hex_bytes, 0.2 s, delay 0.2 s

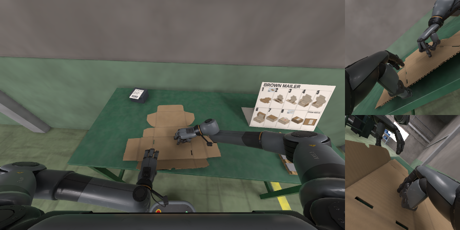R 37 649 343, -41 91 -2, -91 -41 -6, 0, tips 23 44 81, 24 47 124, 6 44 75, -13 40 67. L -90 602 212, 2 84 55, -3 55 -84, 72, tips 16 -2 123, 27 -89 125, 6 -90 124, -17 -91 121. Base. Head 0 49. Camera 667, 0 75 66, 100 0 0

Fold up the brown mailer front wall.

8007FF805800800800FFF8008008008008008008008008008008008007F479C7F87A27F47EC6BD800800800800800800800800800800800800800800800800800
